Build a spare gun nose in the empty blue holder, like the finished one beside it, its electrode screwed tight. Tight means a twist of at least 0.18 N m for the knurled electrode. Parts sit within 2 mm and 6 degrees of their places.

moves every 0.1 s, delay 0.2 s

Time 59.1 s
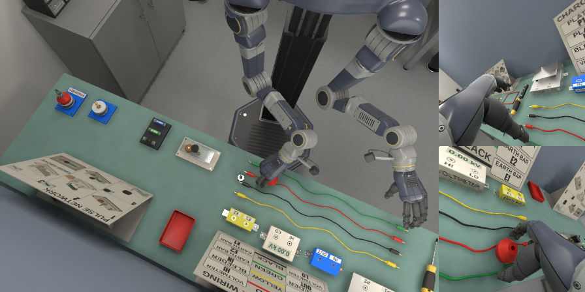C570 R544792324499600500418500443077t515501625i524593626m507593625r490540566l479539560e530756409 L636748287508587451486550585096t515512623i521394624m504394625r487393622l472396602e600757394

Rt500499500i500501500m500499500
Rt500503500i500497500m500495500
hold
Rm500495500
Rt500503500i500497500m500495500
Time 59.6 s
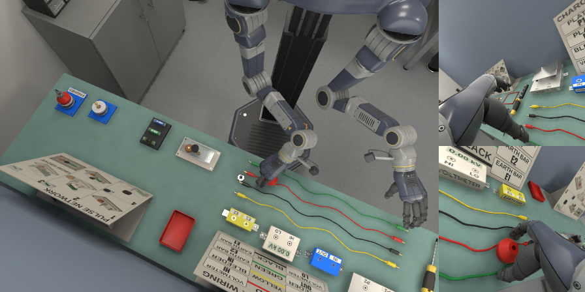C570 R544792324499600500418499443073t515502625i524591626m507589625r490540566l479539560e530756409 L636748287508587451486550585096t515512623i521394624m504394625r487393622l472396602e600757394

Rt500503500m500495500
Rt500503500i500497500m500495500
Rt500503500i500497500m500495500
Rt500503500m500495500
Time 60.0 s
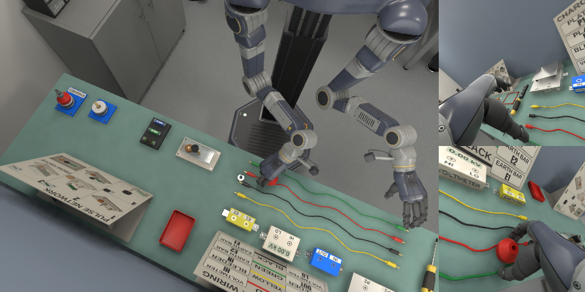C570 R544792324499600500418499443065t515506625i524588626m507584625r490540566l479539560e530756409 L636748287508587451486550585096t515512623i521394624m504394625r487393622l472396602e600757394

Rt500503500i500497500m500495500
Rt500504500i500497500m500495500
Ri500497500m500495500
Rt500504500i500496500m500501500
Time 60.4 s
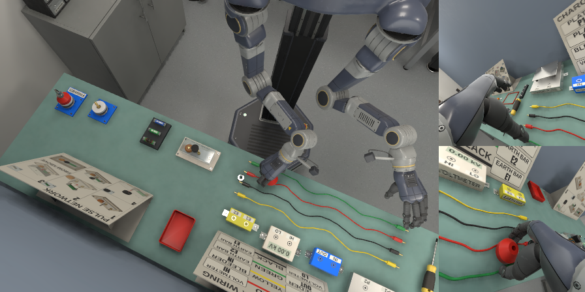C570 R544792324499600500418499443058t515508625i524585626m507579626r490540566l479539560e530756409 L636748287508587451486550585096t515512623i521394624m504394625r487393622l472396602e600757394

R500500501t500504500m500502500
Rt500504500i500496500
Rt500499500i500495500
Ri500494500
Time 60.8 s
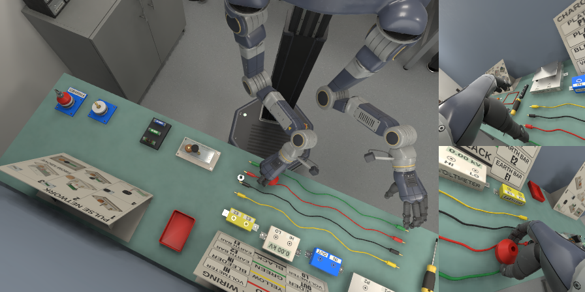C570 R544792324499600500418499443051t515513625i524580626m507578626r490540566l479539560e530756409 L636748287508587451486550585096t515512623i521394624m504394625r487393622l472396602e600757394

Rt500501500i500499500m500499500
Rt500508499i500498499m500496499r500500499l500500499
R500498501t501513499i499496499m499494499r500500497l500500497
R499495501t501514498i499494499m499494498
R500489501498500503500i499493499r500500497l501500497
